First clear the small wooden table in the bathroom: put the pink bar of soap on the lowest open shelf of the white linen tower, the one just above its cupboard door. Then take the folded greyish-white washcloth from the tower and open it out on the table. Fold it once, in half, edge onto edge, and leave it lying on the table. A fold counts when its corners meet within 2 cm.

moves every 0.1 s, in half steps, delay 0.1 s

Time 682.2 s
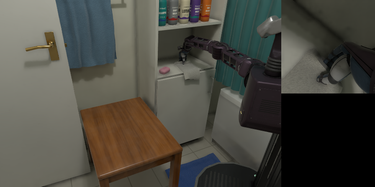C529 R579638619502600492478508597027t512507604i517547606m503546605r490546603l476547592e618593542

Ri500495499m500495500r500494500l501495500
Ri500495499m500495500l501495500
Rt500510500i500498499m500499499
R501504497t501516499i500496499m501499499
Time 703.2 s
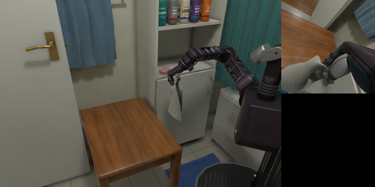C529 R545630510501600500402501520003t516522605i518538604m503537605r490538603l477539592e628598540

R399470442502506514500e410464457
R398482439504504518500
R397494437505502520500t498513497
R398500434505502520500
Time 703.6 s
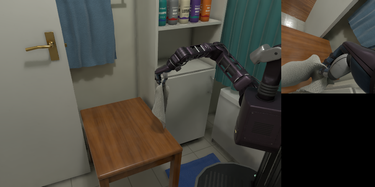C529 R525624499491600502403491524003t516522604i518538604m503537605r490538603l477539592e610590531

R398504434505500520500
R398502434505500522500
R396502435505500522500
R398502434505502522500
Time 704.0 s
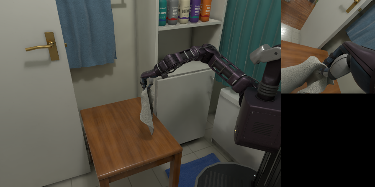C529 R504625486479598505405478524003t516523604i519538604m503538606r490538603l477539592e593589520

R399504436505502522500
R401504437505500522500
R408506443504500518500
R416510450503500516500
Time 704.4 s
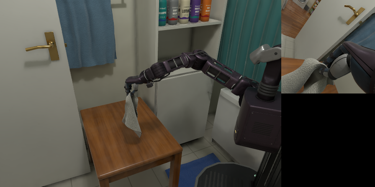C529 R484625474467594508409466523003t516523604i519539604m503538606r490538603l477539592e578592505

R424512458504500514500
R433514464503500512500
R438516469502500510500
R441520472502500510500e463552429
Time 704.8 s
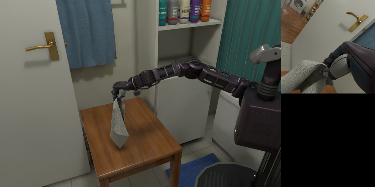C529 R469628466460591510412459523003t515523604i519539604m503538606r490538603l477539592e568598490

R450518477e472556434
R460516485502500505500
R478510495
hold
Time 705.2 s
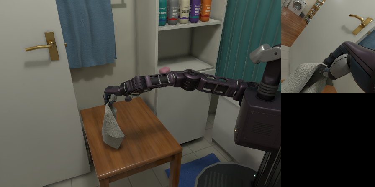C529 R459631462456589511414455522003t515523604i519539604m503538606r490538603l477539592e562609474

hold
hold
hold
hold
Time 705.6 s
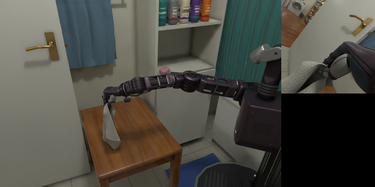C529 R459631462456589511414455522003t515523604i519539604m503538606r490538603l477539592e562609474

hold
hold
hold
R504498498
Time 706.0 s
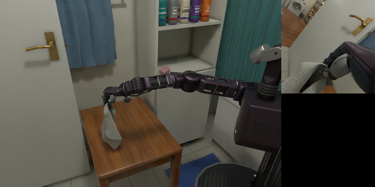C529 R459631462456589511414455522003t515523604i519539604m503538606r490538603l477539592e562609474

hold
R502498499
hold
hold
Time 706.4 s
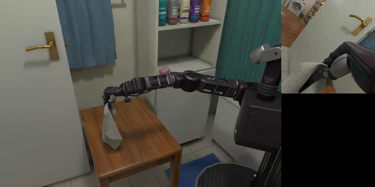C529 R459631462456589511414455523003t515523604i519539604m503538606r490538603l477539592e562609475

hold
hold
hold
hold
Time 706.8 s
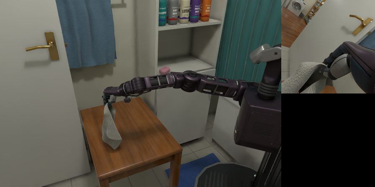C529 R459631462456589511414455522003t515523604i519539604m503538606r490538603l477539592e562609475

hold
hold
hold
hold
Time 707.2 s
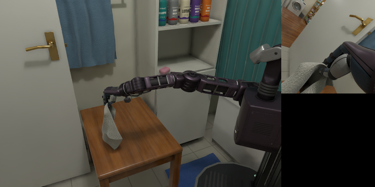C529 R459631462456589511414455522003t515523604i519539604m503538606r490538603l477539592e562609475

hold
hold
hold
hold
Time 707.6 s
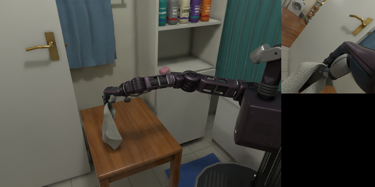C529 R459631462456589511414455522003t515523604i519539604m503538606r490538603l477539592e562609475

hold
hold
hold
hold
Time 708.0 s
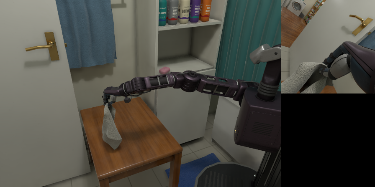C529 R459631462456589511414455522003t515523604i519539604m503538606r490538603l477539592e562609475

hold
hold
hold
hold
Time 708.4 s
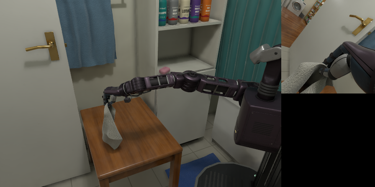C529 R459631462456589511414455522003t515523604i519539604m503538606r490538603l477539592e562609475

hold
hold
hold
hold
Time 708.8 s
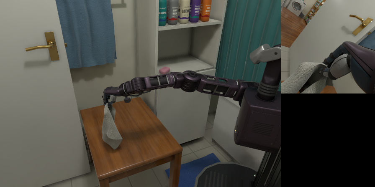C529 R459631462456589511414455522003t515523604i519539604m503538606r490538603l477539592e562609475

hold
hold
hold
hold
hold
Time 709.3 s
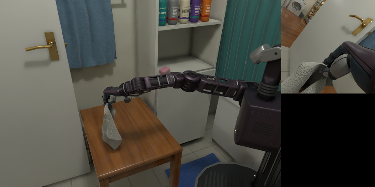C529 R459631462456589511414455522003t515523604i519539604m503538606r490538603l477539592e562609475

hold
hold
hold
hold
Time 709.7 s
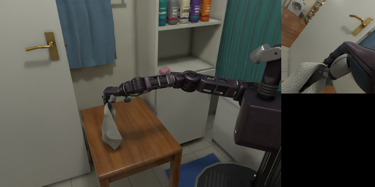C529 R459631462456589511414455522003t515523604i519539604m503538606r490538603l477539592e562609475

hold
R508526503501504497500
R516554510500508496500e500526529
R531570519499510492500e501532550
R542568525496510491500e510526566
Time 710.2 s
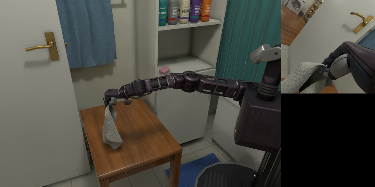C529 R460637463458590512414456525003t515523604i519539604m503538606r490538603l477539592e562611477

R553566529496508486500e515510568
R555564530495508485500
R555564530494506483500
R555566530494504481500
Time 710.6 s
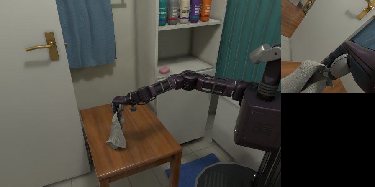C529 R469650468465593512412463531003t515523604i519538604m503538606r490538603l477539592e564614490

R554566533493504479500
R553564531493504479500
R553566531493504479500
R553564531494502481500
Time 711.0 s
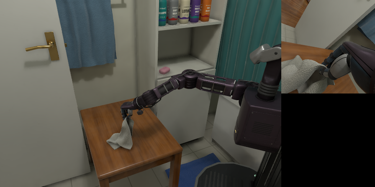C529 R481664474478597509409476535003t515522605i519538604m503538606r490538603l477539592e568618500

R556564532494502481500
R559560533493500484500
R561556534493500485500
R562556536495500485500
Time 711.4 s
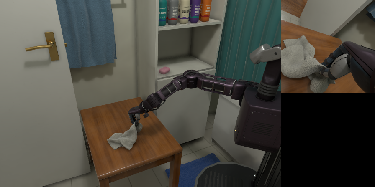C529 R492676481490599504408489537003t515522605i518538604m503538606r490538603l477539592e573622509

R565552537496500486500
R567546536496500486500
R567536538496500491500
R564528535497500493500
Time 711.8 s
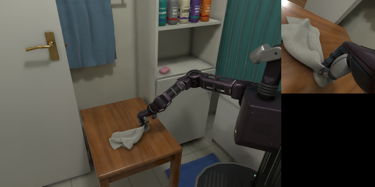C529 R505687488499600501407498537003t515522605i518538604m503537605r490538603l477539592e581626519

R556520532498500495500
R546512525
R528506514500500496500
hold
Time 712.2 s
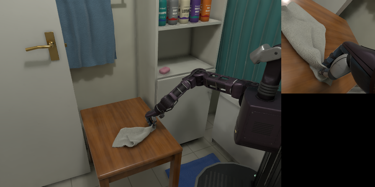C529 R516692495502600499407502537003t515522605i518538604m503537605r490538603l477539592e589627527

hold
hold
hold
Rt499512497i499497499m500499499r500502500l499502500
Rt498507498i499506501m500508500r499510501l498508501
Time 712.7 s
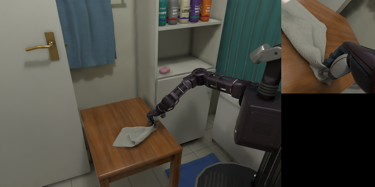C529 R518692495504600499407504537003t515522605i518538604m503537605r490538603l477539592e590627527

Rt498501500i501516502m500515501r499516500l499515501
Rt498498500i500519502m500517500r500516500l500515500
Ri499517499r501511499
Ri499508499m500507499l501506499
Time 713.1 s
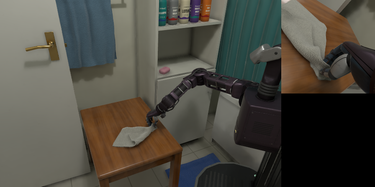C529 R518692495504600499407504537018t513522605i518554606m503553606r489554603l476554592e590627527

Rl501504500
Ri500499500r500501500
hold
hold
R499472498t500495500i500506500m500506500r500506500l500506500
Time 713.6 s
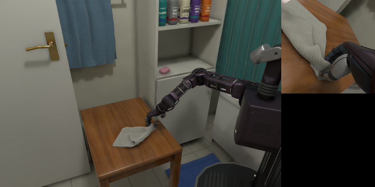C529 R518692495504600499407504537024t512521605i517558605m503558605r490558602l477559592e590627527

R494450496t500483500i500518500m500517501r500518500l500517499
R470452483498494501500t500477500i500523500m501519501r500519501l499521497
R444474468497488499500m501517500r500516500l500515496
R433496462498486496500m500509499r500509499
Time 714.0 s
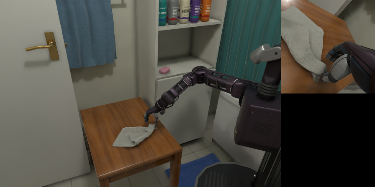C529 R516685494503600499407504536054t512506605i517574606m503572606r490573603l476576591e589624527

R436508465501488497500
R448512473499490498500
R459510477500492500500
R476506487500496500500
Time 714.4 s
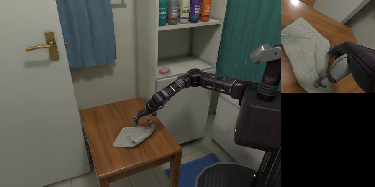C529 R503686488506600498404507528072t512497605i517582605m503581605r490582602l477580590e579625517

hold
hold
hold
R501508497
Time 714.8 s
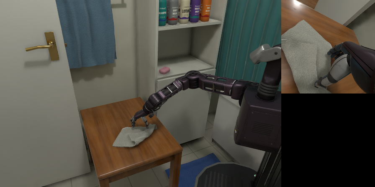C529 R500687486506600498404507526072t512497605i517582605m503581605r490582602l477580590e577626515

R501526497
R501540497
R501542497
R501528497
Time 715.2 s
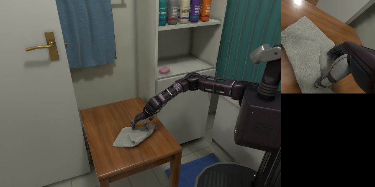C529 R500692486506600498404507526072t512496605i517582605m503581605r490582602l477580590e577628514

R502516499
R502508499
R502504499i500499500
Rt501501500
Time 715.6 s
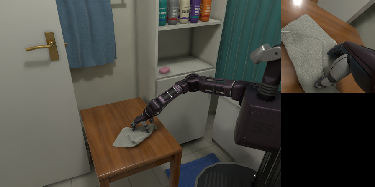C529 R500695486506600498404506526072t512496605i517582605m503581605r490582602l477580590e577630514

Rm501500501
hold
Rm501501501
hold
Ri500499500
Rt501502500
R498504501
R489504514
R476504529
R466504542
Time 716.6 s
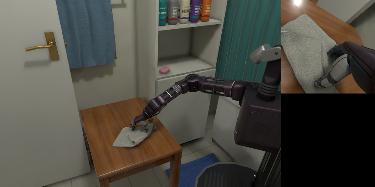C529 R499694487506600498404506526070t513497604i518581605m504580606r490582602l477580590e577630513

R465506544m500503500
R466506542t499500500
R466506542t499500501m499504500
R465506544i500501500
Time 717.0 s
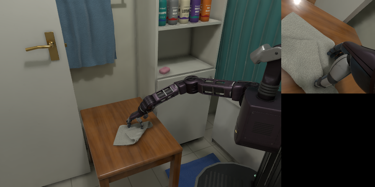C529 R492695495506600498404506526071t513497604i518580605m504580605r490582602l477581590e575632510

R463506545i500502500
R466506542t499502500
R471506537t499503500m499503500
R481506526m498504500
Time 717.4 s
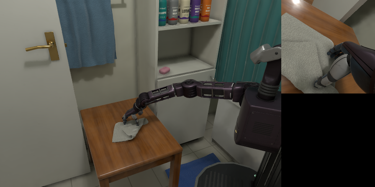C529 R485695504506600498404506526072t513496605i518581605m504581605r490582602l477581589e571635504

Ri499502500
hold
hold
Rm499502500
R501488497500500500500t500512500i500490500m500489501r500487500l500490502
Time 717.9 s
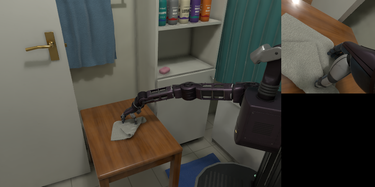C529 R483695506506600498404506526072t512497605i517581606m503583605r490582602l477581589e569636499

R501468493500498500500m500488500l500488502
R500462476501496502500t500511500i500490500m501488500r500488500l500488501
R498472452502492505500t500509500i500491500m501489500l500498499
R499488439501492508500t500503500i500492500m500495500r500495500l500498500
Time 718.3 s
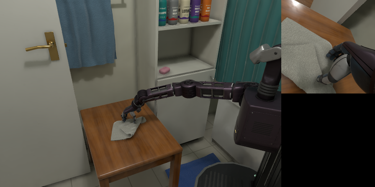C529 R483690504505600498403505524050t512508605i517572606m503571605r490570602l477568592e569633501

R498496442501492506500t500503500i500496500m500495500r500496500l500498500
R499498459502494504500t500500499m500499500r500494500l500494500
R499498478501496502500t501506499i500497499m500497499r500493500l500494500
Rt500502500i500499500m500499500r500501500l500501500
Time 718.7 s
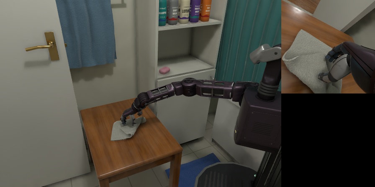C529 R482689494501600500402501519039t512513605i517565606m503565605r490564602l477565592e570631502

Rt500503500i500497500m500498500r500503500
Rt500499500i500501500m500501500
R501502497
R500514496i500501500m500501500
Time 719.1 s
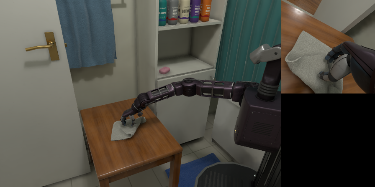C529 R482689493501600500402501519035t513516604i517563605m503563605r490564602l477566592e570631502

R499526494
R499530494501500502500
R499526494
R500518496
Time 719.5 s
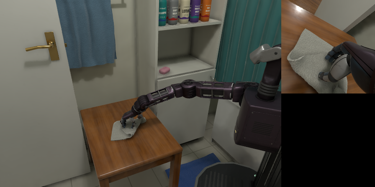C529 R482693492500600500402500519036t513515604i517564606m503564605r490564602l477566592e569634501

R501510497
hold
R501504497i501500500
R501502497t500501501
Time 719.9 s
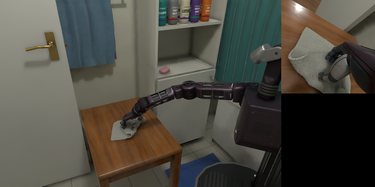C529 R482695492499600500402499519036t513514604i518563605m503564605r490564602l477566592e569635500

Rm500499501
Ri500501500
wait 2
Rt500507500i500495500m500494500r500495500l500496500
hold
R503502497t500507500i500495500m500494500r500495500l500496500
Rt500507500i500494500m500494500r500495500l500495500
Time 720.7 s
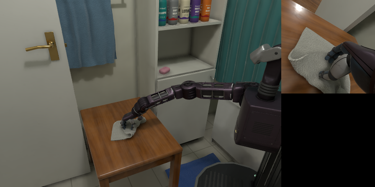C529 R481695492499600500402499519030t512518605i518560606m503561606r490560602l477563592e569635500

Rt500507499i500494500m500494499r500495500
Rt501508499i500494500m500493499r500495500l500495500
Rt501508499i500493499m500493499r500495500l500495500
Ri500493500r500495500l500495500
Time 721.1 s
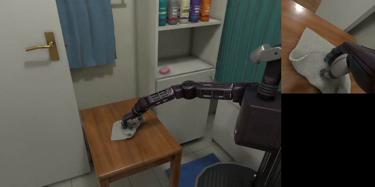C529 R482695492500600500402500519019t512524605i518555606m503555605r490555602l477558592e569635500

Rt500506500i500493500m500495500r500495500l500495500
Rt500506500i500493500m500495500r500495500l500495500
R502502499t500506500i500491499m500495500r500495500l500495500
Rt500508499i500490498m500494499r500495500l500494500
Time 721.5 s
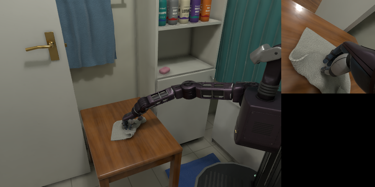C529 R482695492500600500402500519008t513529605i518550607m503550606r490549602l477551592e569635500

Rt500508499i500490497m500494499r500495500l500494500
Rt500508499m500494500r500494500l500494500
Rt500507499m500495500r500494500l501494500
Rm500494500r500495499
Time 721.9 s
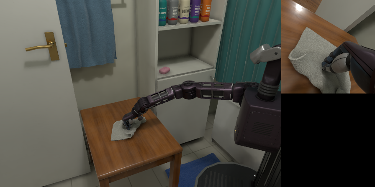C529 R482695492500600500402500519000t512535605i518541605m503543605r489543603l476544592e569635500

Rt501507498i499498500m501499499
Rt502513496i498494498m501497498
Rt502517494i498491497m501496498
hold
